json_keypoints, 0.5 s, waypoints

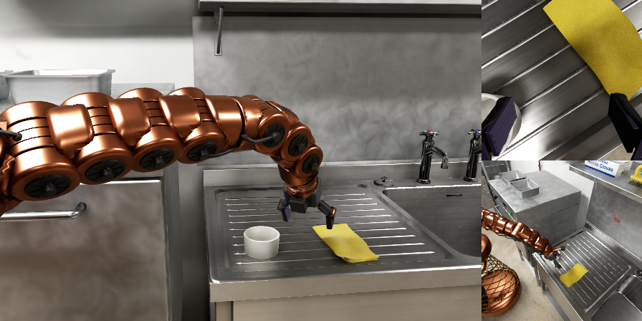R 529 -554 88, 45 -27 -85, -51 -86 0, 89. Camera -333 -302 481, 96 -11 -27, -11 -99 0
{"arm": {"points": [474.3, -521.8, 190.0, 556.4, -506.7, 87.9, 500.7, -600.9, 87.9]}}

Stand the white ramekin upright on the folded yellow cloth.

{"arm": {"points": [463.6, -419.9, 184.0, 548.2, -388.4, 86.8, 512.7, -496.1, 87.1]}}
